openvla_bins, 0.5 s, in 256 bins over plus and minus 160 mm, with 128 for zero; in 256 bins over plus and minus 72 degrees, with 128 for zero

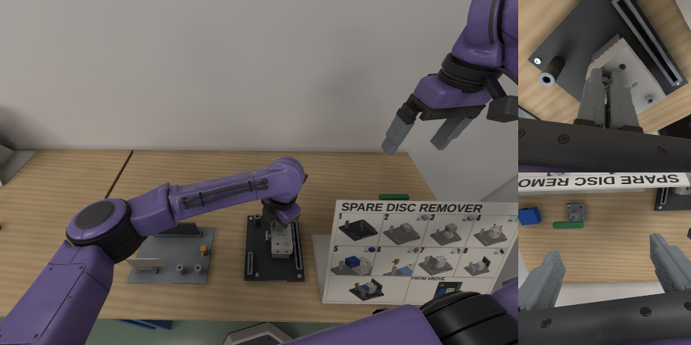R 297 -55 411, 0 65 76, -99 11 -9, 94. L 52 146 612, -1 65 76, 61 60 -51, 9. Base. Camera 658, 0 -65 -76

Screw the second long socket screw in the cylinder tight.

128 128 128 128 128 128 255 128 128 128 128 142 145 19 128 128 128
